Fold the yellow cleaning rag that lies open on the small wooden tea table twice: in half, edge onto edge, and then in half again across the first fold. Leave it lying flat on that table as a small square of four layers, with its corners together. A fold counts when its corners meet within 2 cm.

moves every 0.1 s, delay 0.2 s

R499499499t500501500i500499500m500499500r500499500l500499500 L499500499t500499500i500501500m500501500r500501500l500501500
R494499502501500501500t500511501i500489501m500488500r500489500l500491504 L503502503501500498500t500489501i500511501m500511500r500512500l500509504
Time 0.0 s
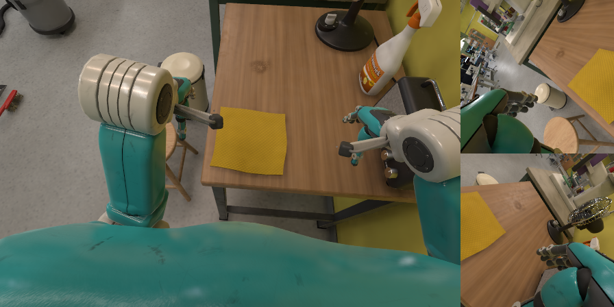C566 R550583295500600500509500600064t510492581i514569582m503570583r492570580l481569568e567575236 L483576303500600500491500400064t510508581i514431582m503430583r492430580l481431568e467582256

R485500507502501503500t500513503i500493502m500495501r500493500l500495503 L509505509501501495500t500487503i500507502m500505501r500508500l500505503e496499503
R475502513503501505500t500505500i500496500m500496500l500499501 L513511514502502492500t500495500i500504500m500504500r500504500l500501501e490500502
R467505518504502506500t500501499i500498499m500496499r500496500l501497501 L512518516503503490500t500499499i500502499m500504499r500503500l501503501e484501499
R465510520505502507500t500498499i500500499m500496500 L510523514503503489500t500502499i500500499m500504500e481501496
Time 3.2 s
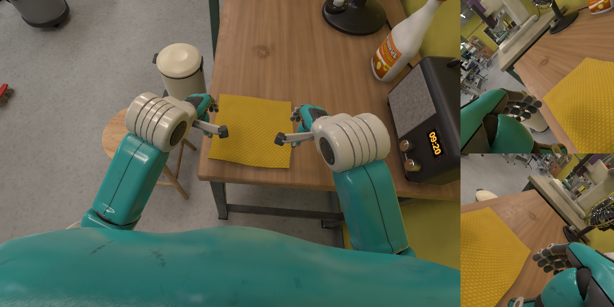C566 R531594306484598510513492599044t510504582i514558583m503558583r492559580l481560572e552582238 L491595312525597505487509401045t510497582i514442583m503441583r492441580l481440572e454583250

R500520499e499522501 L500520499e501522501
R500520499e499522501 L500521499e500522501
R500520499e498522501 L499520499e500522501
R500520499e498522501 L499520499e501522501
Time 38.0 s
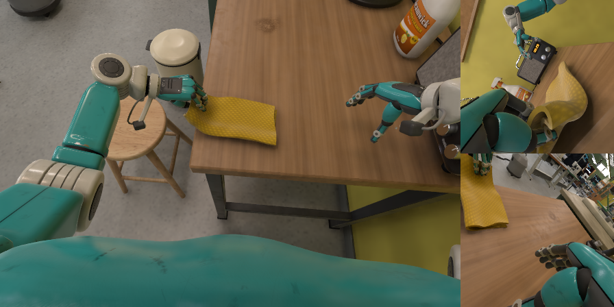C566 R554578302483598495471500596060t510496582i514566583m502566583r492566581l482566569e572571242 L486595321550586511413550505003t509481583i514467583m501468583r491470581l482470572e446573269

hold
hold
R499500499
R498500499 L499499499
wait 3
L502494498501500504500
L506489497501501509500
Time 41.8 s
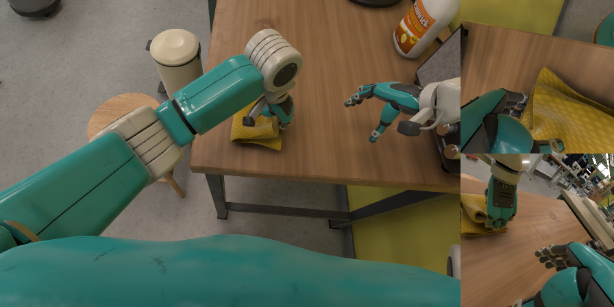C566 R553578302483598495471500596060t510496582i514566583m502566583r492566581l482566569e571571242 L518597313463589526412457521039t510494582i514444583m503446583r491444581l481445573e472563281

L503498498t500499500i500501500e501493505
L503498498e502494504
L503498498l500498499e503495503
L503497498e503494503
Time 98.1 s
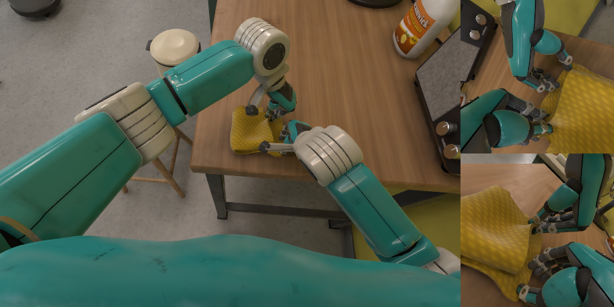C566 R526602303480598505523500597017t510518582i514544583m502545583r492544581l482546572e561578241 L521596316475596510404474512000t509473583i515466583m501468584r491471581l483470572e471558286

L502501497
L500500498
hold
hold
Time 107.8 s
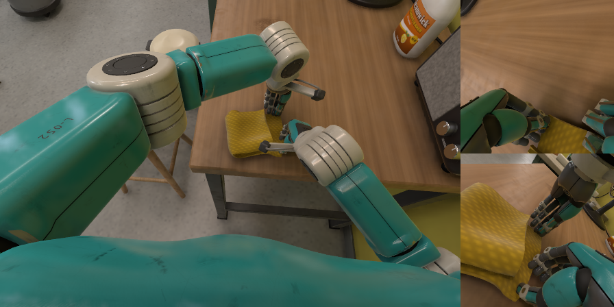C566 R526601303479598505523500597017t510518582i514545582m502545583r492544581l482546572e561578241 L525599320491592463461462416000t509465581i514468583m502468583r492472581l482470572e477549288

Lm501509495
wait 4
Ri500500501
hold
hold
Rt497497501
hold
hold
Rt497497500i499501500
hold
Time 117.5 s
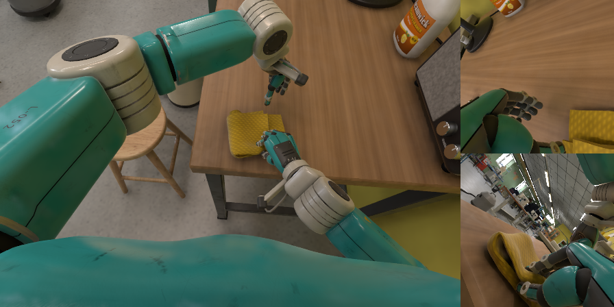C566 R516599300475583549472445579008t511519583i514537584m502538585r491536581l481535573e565576229 L522591324491596473438474426040t509494583i514444583m502444583r492444580l482442572e470547291

Rt503530484i498481491r502493497
hold
Rr502494497
hold
R499499499501501501500t502529485
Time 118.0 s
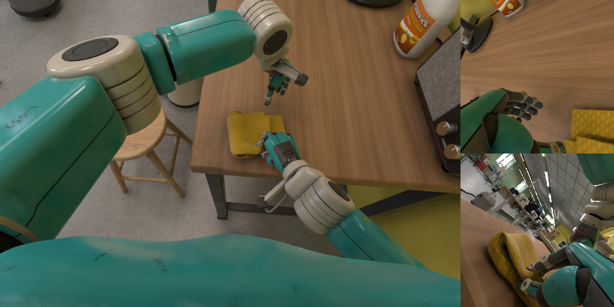C566 R516599301475583549472445579005t512521583i514535583m503536584r491531581l482530572e565576229 L522591324491596473438474426040t509494583i514444583m502444583r492444580l482442572e469547291

R499494499503501502500
R499488500506502502500
R499484502508503503500
R499483503508503503500
R499486503507502502500
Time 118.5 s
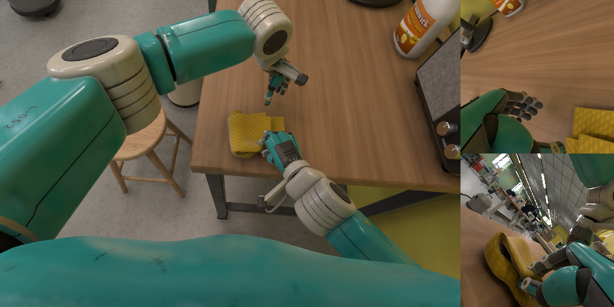C566 R516596301474580554475440576003t513521583i514535583m503534584r492528580l482530572e563577227 L522591324491596473438474426040t509494583i514444583m502444583r492444580l482442572e469547291

R499491502505502501500
hold
hold
R500499499
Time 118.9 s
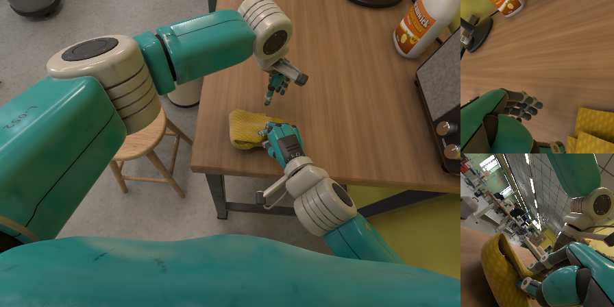C566 R516591302474574562479433571003t513521583i514535583m503534584r492528579l482530572e561578225 L522591324491596473438474426040t509494583i514444583m502444583r492444580l482442572e470547291

hold
R499499499501500501500
R497501499507500502500t500523490i499488495m500495497r500502500l499503501
R496503499512500504500t498509496i499499498m500502498r499508501l499508500
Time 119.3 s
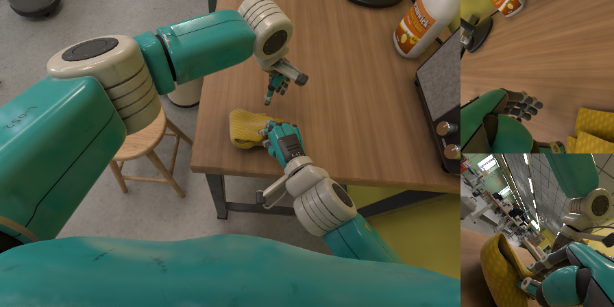C566 R516591302474574562479433571003t513521583i514535583m503534584r492528579l482530572e561578225 L522591324491596473438474426040t509494583i514444583m502444583r492444580l482442572e469547291

R497502499509500503500t497500499i501506499m500507499r499511501l500511500
Rt497498500i503507500m500508500r499511501
R499499500t496497500i502505499m500506500r500508500
Rl500503499
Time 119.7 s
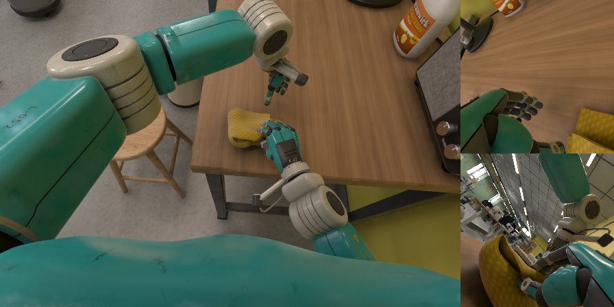C566 R515592303471565570482424563010t511521582i513541583m503541583r491538580l482540573e554580220 L522591324491596473438474426040t509494583i514444583m502444583r492444580l482442572e470547291

Rt499500500i500500499m499500500r501502500
Ri500499500m500499500
Rt501503500i500501501r500497500l500498500
Rt502510497i500497499m500498499r500496500l500496500
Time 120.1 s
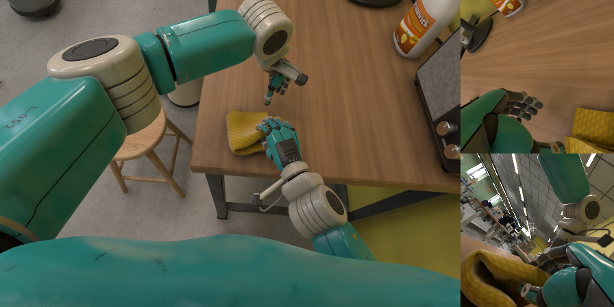C566 R515592303471565570482424563014t509519582i514543582m502543583r492542580l482543572e554580221 L522591324491596473438474426040t509494583i514444583m502444583r492444580l482442572e470547291

Rt502516495i499494498m500496499r500496500
Rt501510497i499495499m500497499r500497500
Rt500504499i500498500m500499500l500499500
Rt500502500l500499500
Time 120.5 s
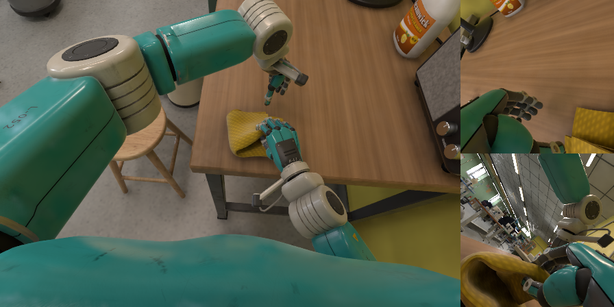C566 R515592303471565570482425563006t510526581i514542582m503541582r492538580l482539572e554580221 L522591324491596473438474426040t509494583i514444583m502444583r492444580l482442572e470547291

Rt500502500r500499500
Rt500501500i500498500l500499500
Rt501502499m500499500r500499500l500499500
R499500500t501510496i499494498m500496499r500499500l500499500
R499500502t502519491i499489496m500494498
R498500502t503524487i499486494m500493497
R498499501
R499499500i500488495r500499500l500499500
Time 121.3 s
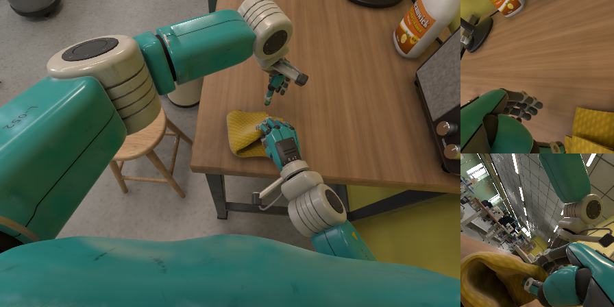C566 R515592304471565570482425563004t509526581i513540582m502540582r492536580l482537572e554580221 L522591324491596473438474426040t509494583i514444583m502444583r492444580l482442572e470547291

hold
Rm501493497
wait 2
R501497498500502500500
R503494498500505500500
R507493497500508500500i500487495
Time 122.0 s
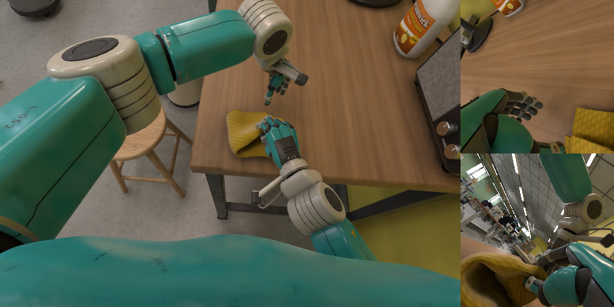C566 R514592304471565570482425563003t509527581i513540582m502540582r492535581l482536572e554581222 L522591324491596473438474426040t509494583i514444583m502444583r492444580l482442572e470547291

R509493495500509500500
R510495494500509500500e493499490
R510498494501509500500e492499490
R509500495501507499500e491499491
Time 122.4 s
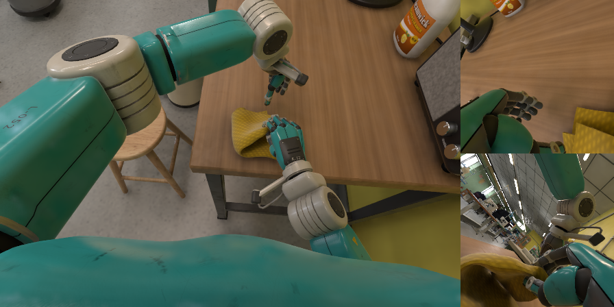C566 R517589303478565572488425565003t509527581i512540582m502540582r492535581l482536572e551580218 L522591324491596473438474426040t509494583i514444583m502444583r492444580l482442572e470547291

R506500495500505499500e491499493
R503500497
hold
hold
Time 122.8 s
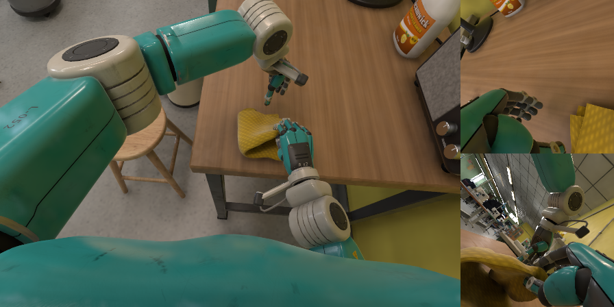C566 R521589301485565574494424565003t508527581i511540582m502540582r492535581l482536572e548580214 L522591324491596473438474426040t509494583i514444583m502444583r492444580l482442572e470547291

hold
R499502497499501500500
R498504495498501500500
R498508494497501500500
R498510494496502500500
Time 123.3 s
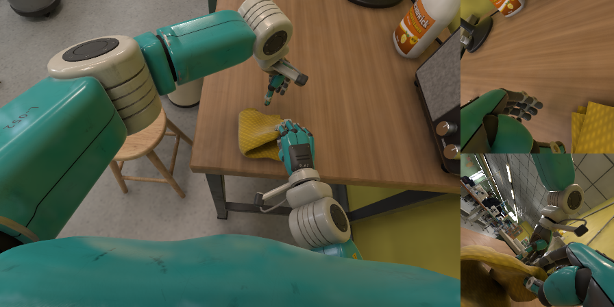C566 R522589301486566574495425566003t508527581i511540582m502540582r492535581l482536572e547580213 L522591324491596473438474426040t509494583i514444583m502444583r492444580l482442572e470547291

R498511494496502500500
R497510495497501500500
R498509496497501499500
R499506497
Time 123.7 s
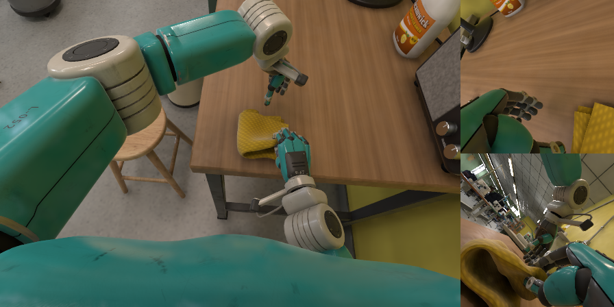C566 R521593299488569571496428570003t508527581i511540582m502540582r492535581l482536572e544579211 L522591324491596473438474426040t509494583i514444583m502444583r492444580l482442572e470547291

R499503498
hold
hold
hold
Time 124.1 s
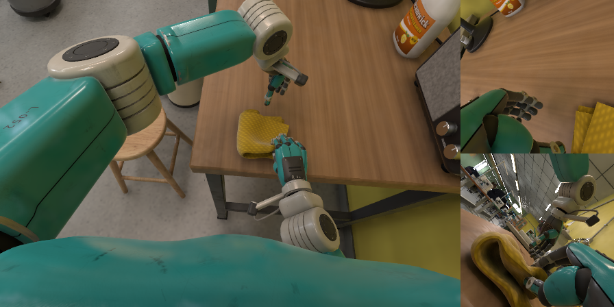C566 R521596298489571569497430572003t508527581i511540582m502540582r492535581l482536572e543579210 L522591324491596473438474426040t509494583i514444583m502444583r492444580l482442572e470547291

R499502500499497500500
R498504500498495500500
R498503501498496500500t504516492i502490497m501495498r500501500l500501500
R499499502t502503499i502498500m501500500r500505500l500506501
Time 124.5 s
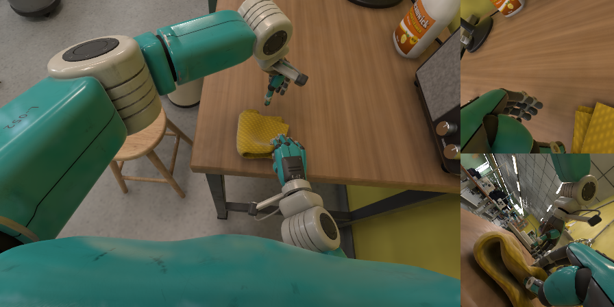C566 R520597298487572568495431572003t508527581i511540582m502540582r492535581l482536572e544579211 L523591324491596473438474426040t509494583i514444583m502444583r492444580l482442572e470547291

R499498502t501493501i502503501m500503501r500506500l500508500
R499497501t501490501i501505500m500505500r500508500l500507500
R499497499499498500500t501483500i501513500m500512500r500511500l500509500
R500498497497496499500t500487500i500510500m500509500r500510500l500509500
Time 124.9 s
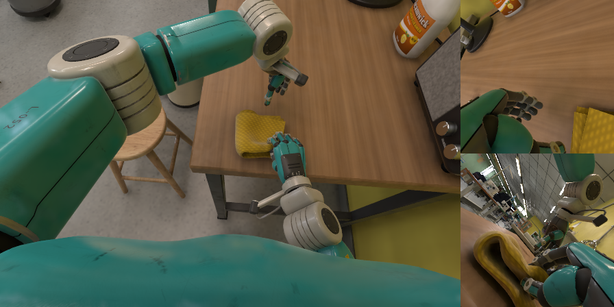C566 R520597299486573567493432573009t510523582i514542583m503541583r492540581l481542572e547580213 L522591324491596473438474426040t509494583i514444583m502444583r492444580l482442572e470547291

R500498495496494499500t500493500i500506500
R500498495496494499500t500499500
R499498495496495500500t500501500i500499500
R499498496496495499500
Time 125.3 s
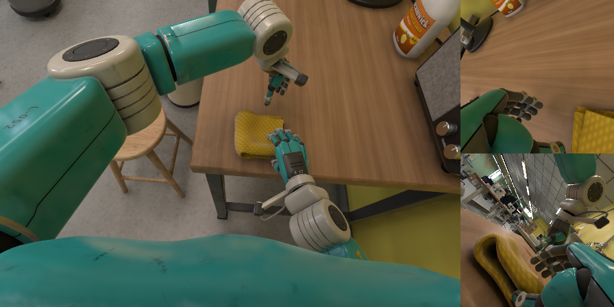C566 R520596298482576563488435575032t510509582i514552583m503551583r491551581l481552572e554579216 L522591324491596473438474426040t509494583i514444583m502444583r492444580l482442572e470547291

R499498496496494499500
R500497495496495499500
R502491495
R503486496499499500500
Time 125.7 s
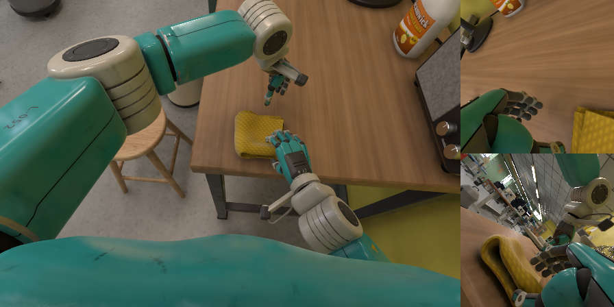C566 R520596296478580556481440578031t510510582i514551583m503551583r491551581l481552572e561577219 L522591324491596473438474426040t509494583i514444583m502444583r492444580l482442572e470547291

R502490497
hold
R499499499
hold
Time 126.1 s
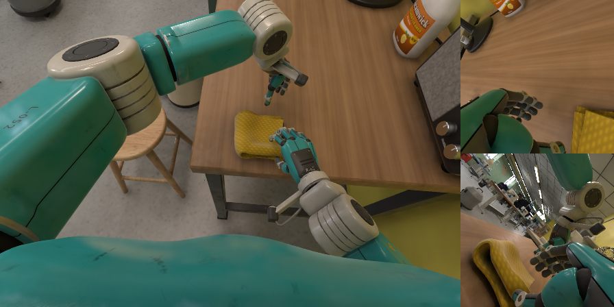C566 R521592295478581555480441578031t510510582i514551583m503551583r491551581l481552572e566574220 L522591324491596473438474426040t509494583i514444583m502444583r492444580l482442572e470547291

hold
R505498498502498500500 L493495499502503498500
R511496498503496500500 L487491499504507496500
R515496498503494501500 L480489499505510494500
R518496499504494501500 L475489498506513493500
R522498500505493501500 L472491498508514493500
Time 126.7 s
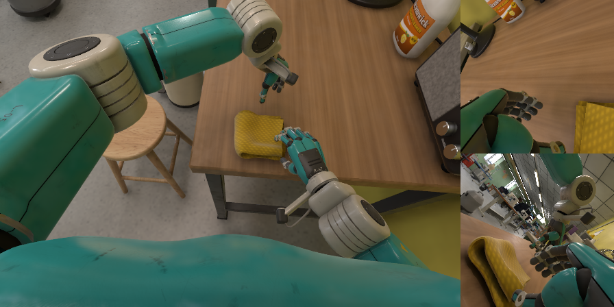C566 R524591295475579556477439576031t510510582i514551583m503551583r491551581l481552572e569572219 L519589325493597477432479430040t509494583i514444583m502444583r492444580l482442572e465547291

R525499501506492501500 L470493497508514493500
R525500503506491501500 L470495497508514493500e466500492
R524502504505491501500 L470498498507514492500e468500490
R523503506505492501500 L470500498507514492500
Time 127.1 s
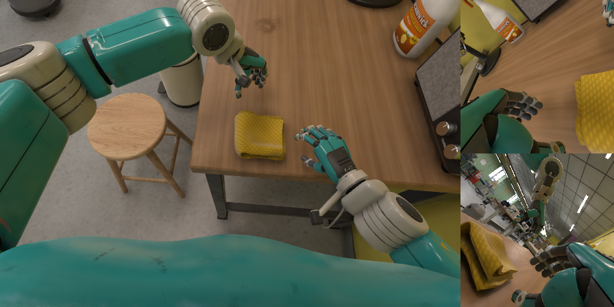C566 R535590296466574559469433567031t510510582i514551583m503551583r491551581l481552572e577565218 L507586324501599490416495445040t509494583i514444583m502444583r492444580l482442572e447548289

R521504507505492501500 L470502497508514493500
R517505507505493501500 L471503497508514493500
R513505507504495500500 L474503497507512494500
R510505507503496500500 L479503497505510495500
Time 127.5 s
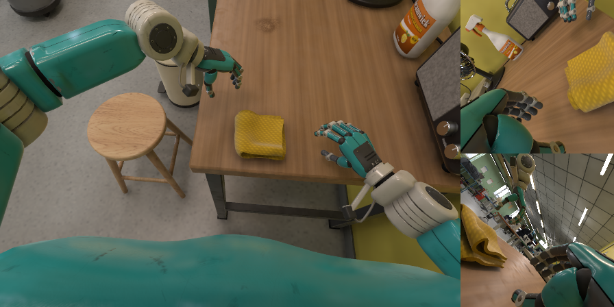C566 R543591298459570559463428559031t510510582i514551583m503551583r491551581l481552572e579563220 L496586324510600499408508461040t509494583i514444583m502444583r492444580l482442572e437548284

R508504506502496500500 L485502498504508497500
R505502503 L492501499502504498500
R502500501501499500500
hold
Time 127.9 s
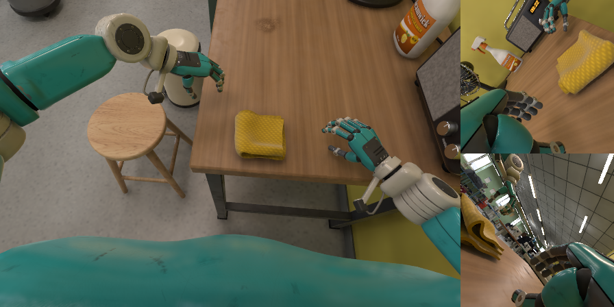C566 R547593302455567559460426554031t510510582i514551583m503551583r491551581l481552572e579564224 L489587324516599504405517474040t509494583i514444583m502444583r492444580l482442572e432550280

hold
hold
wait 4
R499501498502503499500t500505500i500495500m500495500r500494500l500495500
R500503498504506497500
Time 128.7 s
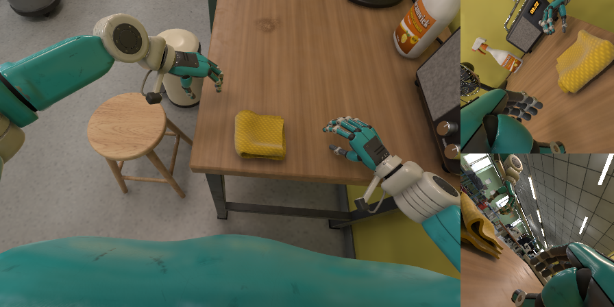C566 R547594302455567559460426554031t510510582i514551583m503551583r491551581l481552572e579564225 L488587324517598504405517474040t509494583i514444583m502444583r492444580l482442572e431550279

R500504498507509495500t500505500i500494500m500495500r500494500l500495500 L500499499
R500505499509512494500t500504500i500495500m500495500r500496500l500496500
R500506499508512494500t500504500
R501506499507511494500t500506499i500496499
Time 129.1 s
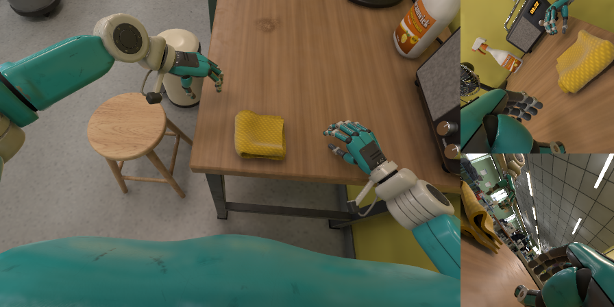C566 R547595302464564568461424552020t510515582i514545583m503546583r491545581l481547572e576567222 L489587324517599504405517474040t509494583i514444583m502444583r492444580l482442572e431550279

R500504499506509495500t500502500i500499500
R500503498505507497500i500501500
R500501498503504498500
R500500499
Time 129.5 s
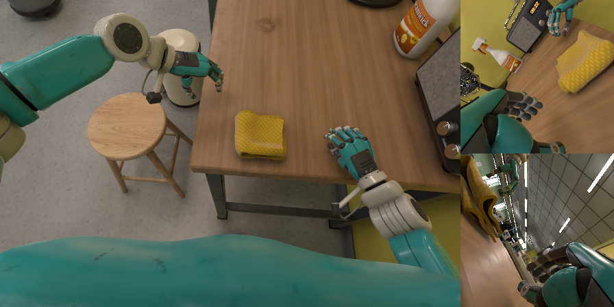C566 R548597302480559578463422550013t510520582i514542583m503543583r491543581l481545572e566573217 L489587324517598504405517474040t509494583i514444583m502444583r492444580l482442572e432550280

hold
hold
hold
R510500501500494500500
R522500503500488500500
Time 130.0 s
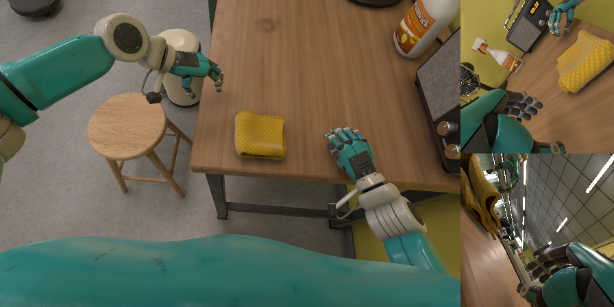C566 R548597302483558580463421549014t510519582i514543583m503543583r491543581l481545572e564574216 L489587324517598504405517474040t509494583i514444583m502444583r492444580l482442572e431550280

R528500504500486501500
R526499504500487501500
R516498502500491500500
R506499500
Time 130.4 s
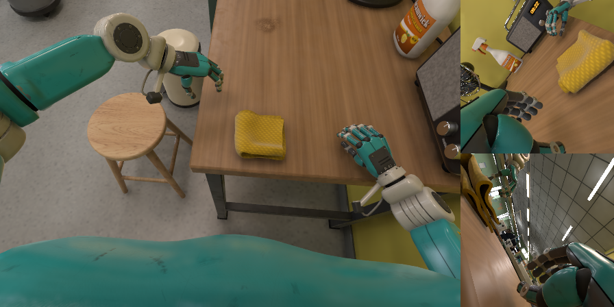C566 R556598303470558576457421543014t510519582i514543583m503543583r491543581l481545572e571571222 L489587324517598504405517474040t509494583i514444583m502444583r492444580l482442572e431550280

hold
hold
R499499499
R498498499499502500500t500498500i500501500m500502500r500502500l501501500 L501499498500500501500t501511500i500489500m500489500r500491500l500493498
R495495499495504501500 L504498498500501503500
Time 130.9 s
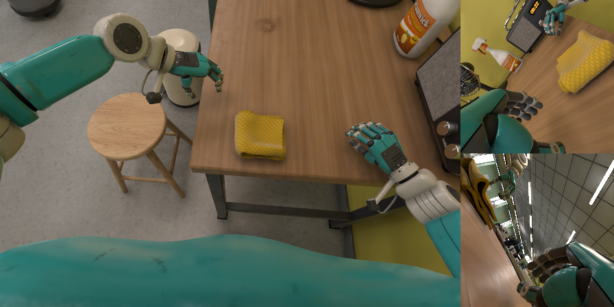C566 R559598304466558574454421541014t510519582i514543583m503543583r491543581l481545572e574569225 L489587324517598504405517474040t509494583i514444583m502444583r492444580l482442572e431550280

R492493500491507501500m500501500 L507497497500501504500r500492500
R489492500488509501500l500501500 L509496496499501506500l500497498
R486492500486511501500 L510496495498501507500t500501500
R484493500485511502500 L511496495498501507500
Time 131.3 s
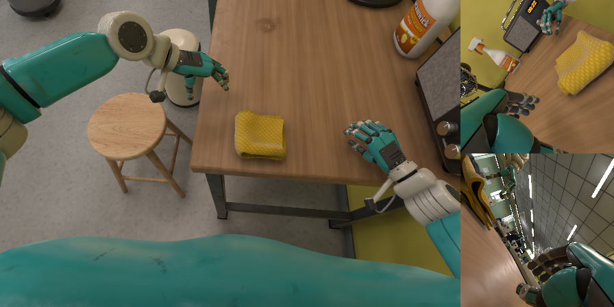C566 R558596304469563572457424548017t510517582i514544583m503544583r491545581l482545572e575568223 L490587324514599503404514475061t510504582i514434583m502434583r492435580l482436570e432549281

R484494500485511502500 L511497495499501507500
R484496500486511502500 L511498495499501507500
R484497500486512502500 L511499494499501508500
R484498500485512501500e509491520 L511499494499501508500
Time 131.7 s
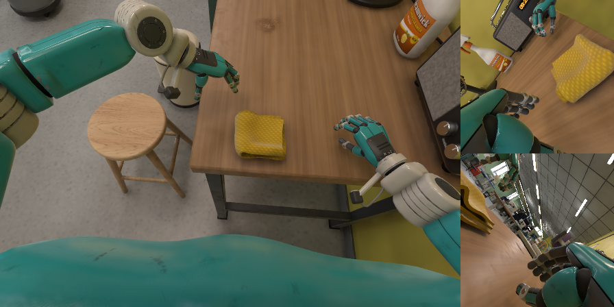C566 R552594304478576561468435569017t510517582i514544583m503544583r491545581l482546572e580563223 L494585322503600501403503476062t510505582i514433583m502433583r492434580l482436570e436548284

R485499499485511501500 L511500494499501507500
R485500499485511501500 L511500495498501507500
R484501499485512502500 L511501494498501507500
R484501500485511502500 L511501494499501507500
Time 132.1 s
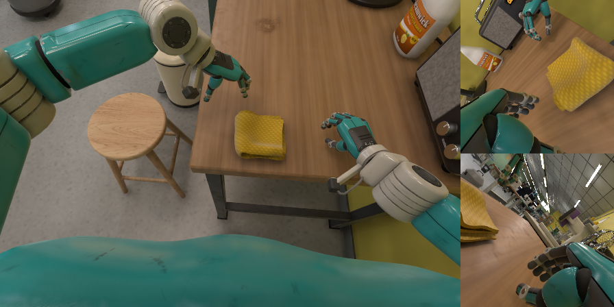C566 R545594304486588545485453587017t510517582i514544583m503544583r491545581l482546572e583560231 L500586320491600499403491478062t510505582i514433583m502433583r492434580l482435569e442546288

R485502500485511501500 L510502494499501507500
R485502500485511501500 L510503494499501507500
R484503500485511502500 L510503494499501507500
R484503500485511502500 L510503493499502507500
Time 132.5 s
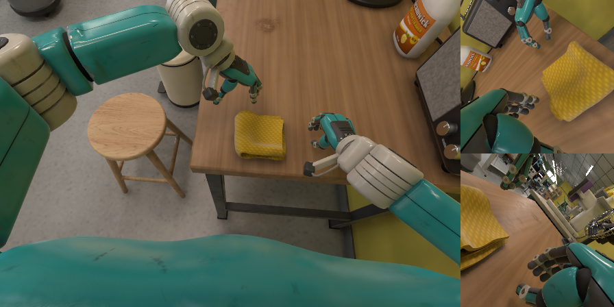C566 R539595304489595529499471596017t510517582i514544583m503544583r491545581l482546572e579565236 L503586318482598497404481480062t510505582i514433583m502433583r492434580l482435569e447545289

R485503500485511501500 L510503493499502508500
R485503500485512501500 L509504494499501508500
R487506499488509501500 L509504494498501507500
R490509499 L508504494498501506500
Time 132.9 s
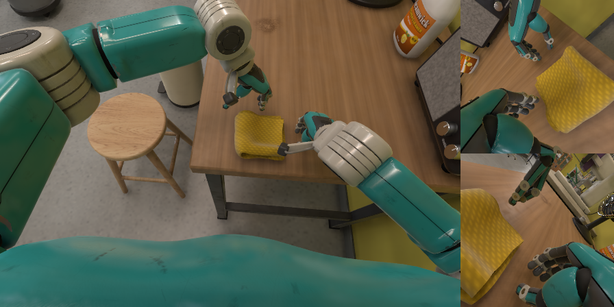C566 R533596304490599509515492599017t510517582i514544583m503544583r491545581l482546572e571571244 L508588316471596496406471482062t510505582i514433583m502433583r492434580l482434569e454545291

R493510499 L507504494499501505500
R494509499 L506503495500500504500
R495507499500500500500 L503504497500500503500
R497505499 L500508498
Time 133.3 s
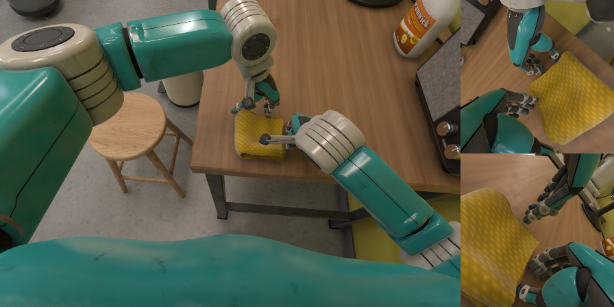C566 R528600304489599499523503597017t510517582i514544583m503544583r491545581l482546572e564575248 L511590313461592494409461484062t510505582i514433583m502433583r492434580l482434569e461545292

L499508499
Ri500501500 L499504499
hold
hold
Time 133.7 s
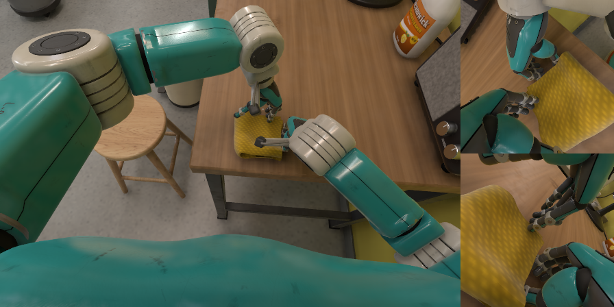C566 R527602304489599499523503597017t510517582i514544583m503544583r491545581l482546572e564575248 L512593313459591494410459484062t510505582i514433583m502433583r492434580l482434569e462546292

hold
L499504498
L498508498
L496506501
Ri500501501 L494502504
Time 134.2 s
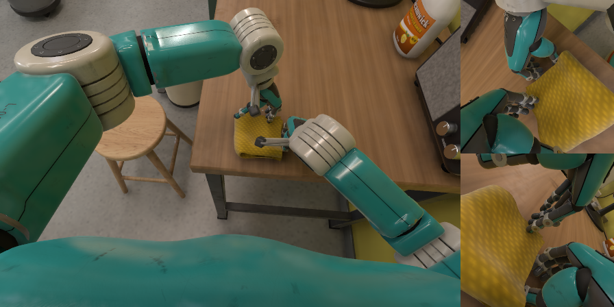C566 R527602304489599499523503597017t510517582i514544582m503544583r491545581l482546572e564575248 L512594313460591494410459484062t510505582i514433583m502433583r492434580l482434569e463546291

L493500505
L493500504m500501500
L494498503i499501499
Rt501500501 L497495501
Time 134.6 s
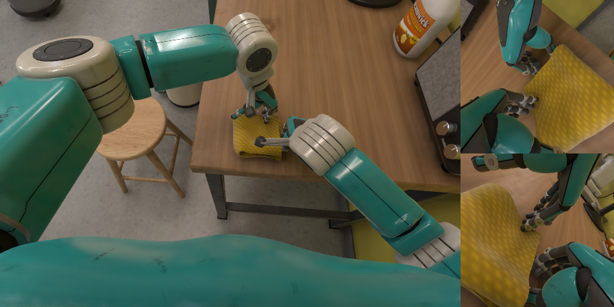C566 R527602304489599499523503597017t510517582i514544583m503544583r491545581l482546572e564575248 L510595315460591494410459484062t510505582i514433583m503433583r492434580l482434569e462547291

Ri500502500 L500490501e502492503
L501488502i500501500
L501491501i500500501
Rt501500500
